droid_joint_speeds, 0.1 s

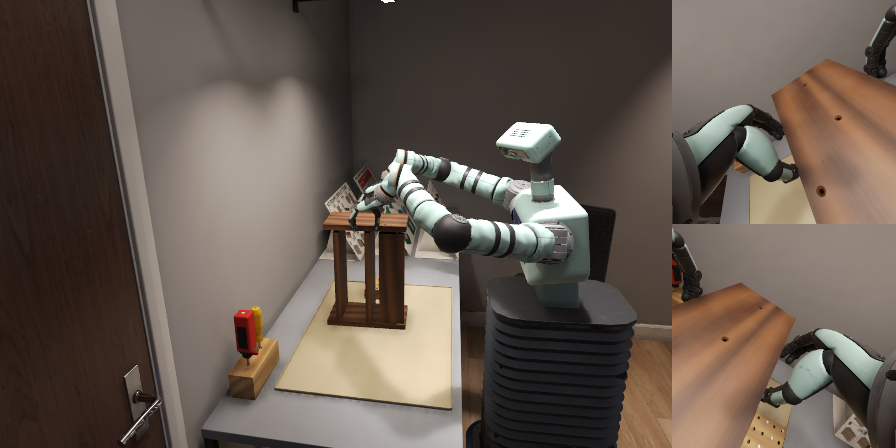R joints 105 47 -63 92 100 -95 106, 578 -29 355, 4 26 -96, 100 -6 2, 50, tips 13 8 105, 18 71 105, 3 71 105. L joints 100 60 -59 99 103 -97 103, 574 121 356, 5 -23 -97, -99 -12 -2, 46, tips 6 -13 104, 13 -72 105, 3 -71 105. Torso joints 231. Base. Camera 356 1521 821, 21 -93 -31, -98 -21 -4

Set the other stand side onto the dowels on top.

[-0.05, 0.00, -0.02, 0.05, -0.05, 0.03, 0.02, 0.37, 0.000, 0.000, 0.000, 0.000, 0.000, 0.000, 0.000, 0.000, 0.000, -0.06, 0.00, -0.01, 0.04, -0.06, 0.05, 0.00, 0.42, 0.000, 0.000, 0.000, 0.000, 0.000, 0.000, 0.000, 0.000, 0.000, -0.001, 0.000, 0.000, 0.00]
